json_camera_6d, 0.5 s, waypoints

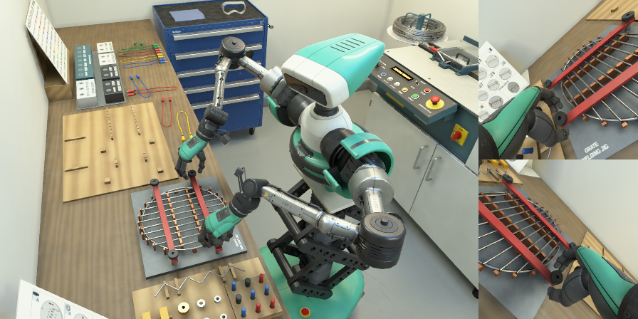R -163 46 1377, -2 77 63, -86 31 -40, 39, tips 15 20 124, 23 74 125, 7 74 126, -10 40 65, -21 39 59. L -62 233 1142, -1 77 63, 96 -16 22, 39, tips 15 -20 124, 24 -74 125, 7 -74 125, -10 -40 65, -22 -40 57. Base. Camera 965, 1 -78 -63
{"right": {"position": [-0.163, 0.046, 1.377], "rotation": [0.506, 0.554, -0.661, -0.863, 0.310, -0.400], "gripper": 0.039, "thumb": [0.015, 0.020, 0.124], "index": [0.023, 0.074, 0.125], "middle": [0.007, 0.074, 0.126], "ring": [-0.010, 0.040, 0.065], "little": [-0.021, 0.039, 0.059]}, "left": {"position": [-0.062, 0.233, 1.142], "rotation": [-0.270, -0.612, 0.744, 0.963, -0.159, 0.218], "gripper": 0.039, "thumb": [0.015, -0.020, 0.124], "index": [0.024, -0.074, 0.125], "middle": [0.007, -0.074, 0.125], "ring": [-0.010, -0.040, 0.065], "little": [-0.022, -0.040, 0.057]}, "base": [0.000, 0.000, 0.000]}

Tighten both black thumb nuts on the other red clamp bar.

{"right": {"position": [-0.166, 0.046, 1.377], "rotation": [0.981, 0.137, -0.141, -0.196, 0.612, -0.766], "gripper": 0.038, "thumb": [0.015, 0.021, 0.124], "index": [0.023, 0.073, 0.125], "middle": [0.007, 0.072, 0.126], "ring": [-0.010, 0.040, 0.066], "little": [-0.021, 0.039, 0.059]}, "left": {"position": [-0.064, 0.234, 1.142], "rotation": [-0.901, -0.282, 0.329, 0.433, -0.560, 0.706], "gripper": 0.038, "thumb": [0.015, -0.021, 0.124], "index": [0.024, -0.073, 0.125], "middle": [0.007, -0.073, 0.125], "ring": [-0.010, -0.040, 0.066], "little": [-0.021, -0.039, 0.059]}, "base": [0.000, 0.000, 0.000]}
